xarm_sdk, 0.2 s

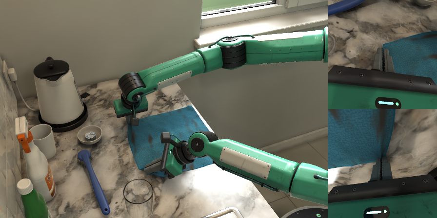R 757 -534 926, 0 -34 -94, 100 0 1, 3. L 769 -286 927, 67 -38 -63, -50 -87 0, 3. Camera 963 336 1697, -28 -72 -63, -93 37 0
right.set_servo_cartesian([756.5, -533.6, 926.3, 179.6, 20.1, 89.8])
right.set_gripper_position(20)
left.set_servo_cartesian([769.1, -285.8, 926.8, -179.6, -50.6, -30.2])
left.set_gripper_position(21)

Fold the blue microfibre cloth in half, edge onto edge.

right.set_servo_cartesian([755.8, -534.9, 927.5, 179.9, 20.1, 89.9])
right.set_gripper_position(12)
left.set_servo_cartesian([768.1, -286.0, 927.3, -179.7, -50.0, -31.2])
left.set_gripper_position(0)
